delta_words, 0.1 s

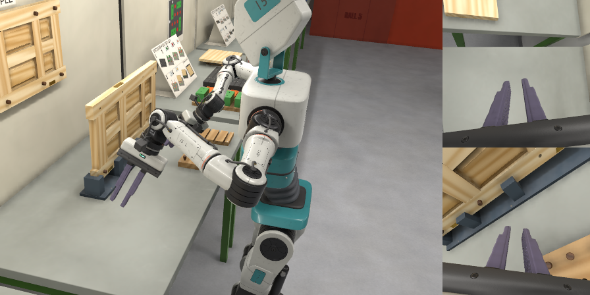R -164 839 1699, -69 72 3, 58 53 61, 23. L -243 724 1096, -45 87 -18, -89 -42 19, 23. Base. Camera 939, 3 45 89, 100 -6 0

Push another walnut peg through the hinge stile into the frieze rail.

R right 25 up 2 away 14 tipnear 9 cw 6 tipright 7 open 8 L right 0 tipaway 0 B500500500
